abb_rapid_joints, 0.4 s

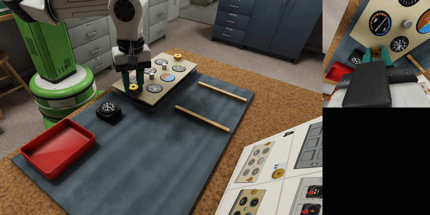R joints 86 58 -92 110 58 -99 -117, 731 -279 65, 0 -1 -100, 66 75 -1, 29. Torso joints 476. Camera 1037 -670 421, -35 66 -66, 87 50 4
MoveAbsJ [85.7,57.7,-91.8,109.6,58.2,-99.0,-116.8], vmax, fine, tool0;
g_MoveTo 28.6;
Set_torso [476.1];

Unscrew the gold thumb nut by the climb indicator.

MoveAbsJ [86.0,64.0,-96.9,110.2,62.9,-92.7,-155.4], vmax, fine, tool0;
g_MoveTo 24.7;
